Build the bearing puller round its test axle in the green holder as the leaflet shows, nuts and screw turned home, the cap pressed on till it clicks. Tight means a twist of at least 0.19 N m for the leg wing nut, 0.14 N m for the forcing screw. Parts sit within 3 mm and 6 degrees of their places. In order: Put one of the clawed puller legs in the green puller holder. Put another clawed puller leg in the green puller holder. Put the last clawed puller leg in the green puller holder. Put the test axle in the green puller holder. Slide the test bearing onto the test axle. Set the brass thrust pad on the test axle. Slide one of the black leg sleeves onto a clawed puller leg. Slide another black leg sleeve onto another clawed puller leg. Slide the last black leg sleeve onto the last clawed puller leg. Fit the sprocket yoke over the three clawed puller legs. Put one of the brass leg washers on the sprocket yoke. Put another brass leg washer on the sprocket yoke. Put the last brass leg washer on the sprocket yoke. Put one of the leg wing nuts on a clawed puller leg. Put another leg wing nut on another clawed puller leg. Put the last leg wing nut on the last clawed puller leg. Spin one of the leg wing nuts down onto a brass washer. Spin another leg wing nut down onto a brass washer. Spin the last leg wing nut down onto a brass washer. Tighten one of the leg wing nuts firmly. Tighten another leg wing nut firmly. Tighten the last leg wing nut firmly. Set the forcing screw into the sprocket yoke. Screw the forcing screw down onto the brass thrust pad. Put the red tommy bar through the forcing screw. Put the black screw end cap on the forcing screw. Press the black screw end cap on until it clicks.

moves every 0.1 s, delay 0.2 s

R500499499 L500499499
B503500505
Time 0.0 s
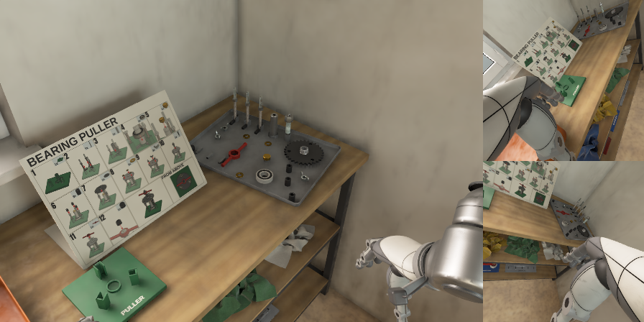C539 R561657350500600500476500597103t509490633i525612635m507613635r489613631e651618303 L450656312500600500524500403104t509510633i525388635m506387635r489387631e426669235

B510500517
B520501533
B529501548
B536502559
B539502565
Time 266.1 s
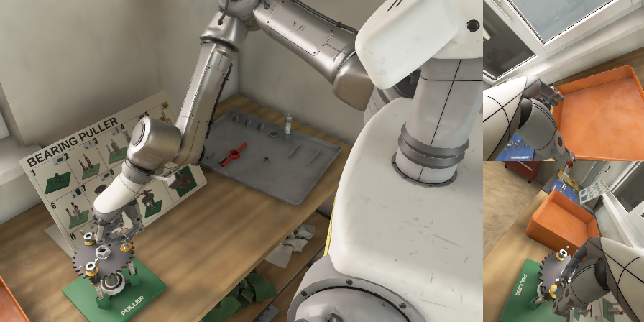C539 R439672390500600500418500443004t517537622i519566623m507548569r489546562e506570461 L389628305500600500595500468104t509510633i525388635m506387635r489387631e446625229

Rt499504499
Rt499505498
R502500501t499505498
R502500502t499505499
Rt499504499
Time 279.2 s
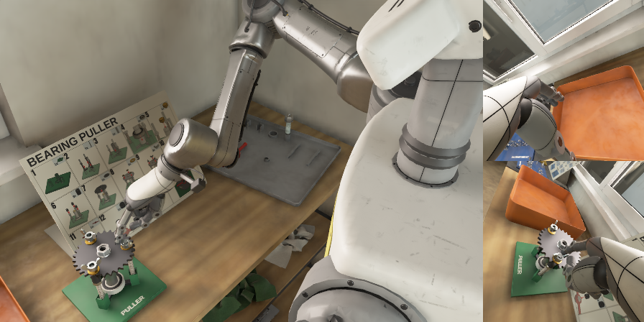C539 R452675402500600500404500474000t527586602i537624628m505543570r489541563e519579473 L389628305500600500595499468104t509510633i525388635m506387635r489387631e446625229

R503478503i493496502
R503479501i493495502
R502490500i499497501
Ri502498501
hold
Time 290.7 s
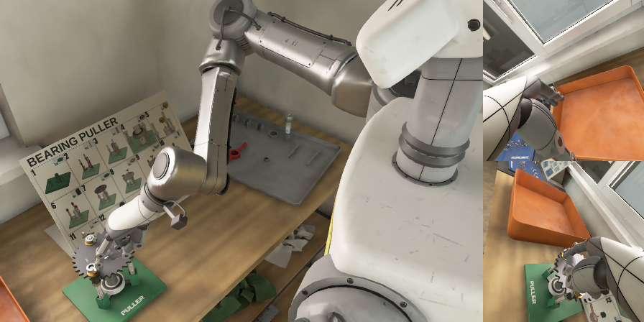C539 R445674378500600500401500484000t527586602i530618632m505543570r489541563e498583457 L389628305500600500595500468104t509510633i525388635m506387635r489387631e446625229

R480499510i501499500e498494497
R488499518
R499499524i500501499
R510499522i499502499
R520500515i499503498
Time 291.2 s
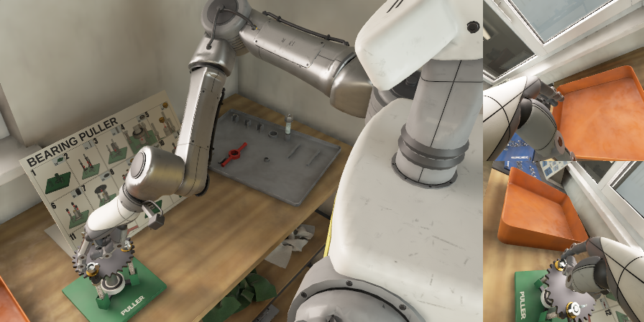C539 R437674383500600500401500483000t527586602i532616632m505543570r489541563e499581457 L389628305500600500595500468104t509510633i525388635m506387635r489387631e446625229

R524500504i499502499
R523500492e500501500
R515500482e491502492
R504500477i500498501
R494499479i501498501
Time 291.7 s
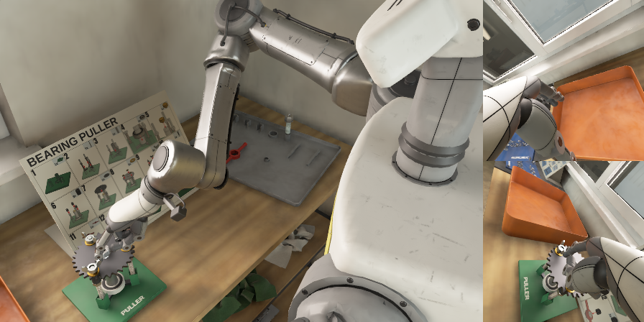C539 R446674383500600500401500484000t527586602i530621630m505543570r489541563e502582460 L389628305500600500595500468104t509510633i525388635m506387635r489387631e446625229

R484499485
R480499496
R480499508i501502499
R486499517i501502499e504494504
R497499524i500502499
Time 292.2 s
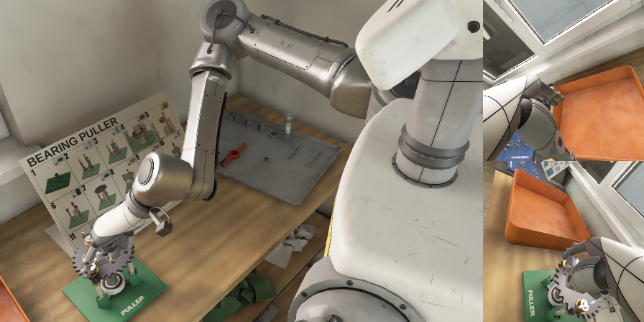C539 R438674378501600500401501483000t527586602i531617632m505543570r489541563e497583455 L389628305500600500595500468104t509510633i525388635m506387635r489387631e446625229

R508499522
R518500516i499501500
R523499506
R523500495i499498501
R517500484
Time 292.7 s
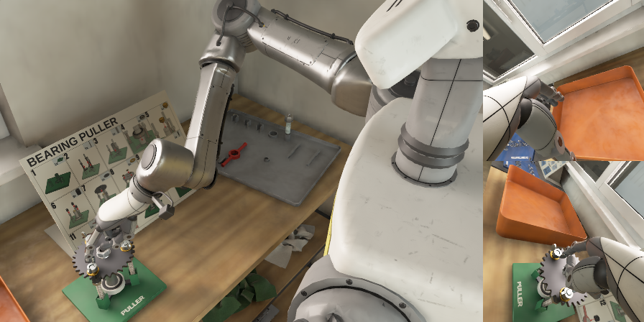C539 R443674387500600500401500483000t527586602i532622630m505543570r489541563e504582462 L389628305500600500595500468104t509510633i525388635m506387635r489387631e446625229

R507500477i499497502e485503486
R496500478i500497501e482499483
R485499484i501498501
R480499494i502500500
R479499506i502502499
